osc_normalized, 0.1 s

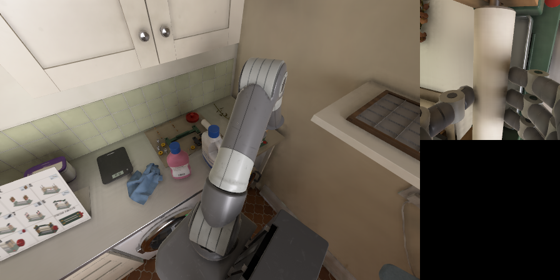R 267 -572 92, 41 -15 -90, -86 27 -43, 37, tips 0 -31 175, 30 29 178, 0 29 178, -30 29 178. Base. Head -49 49. Camera -8 97 861, 43 -49 -76, -75 -66 0

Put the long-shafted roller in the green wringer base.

[0.001, -0.001, -0.010, 0.000, 0.000, 0.000, 0.71, 0.000, -0.082, 0.035, 0.000, 0.050, 0.019, 0.000, 0.045, 0.010, 0.000, 0.050, 0.013, 0.000, 0.000, 0.000, 0.000, 0.000]
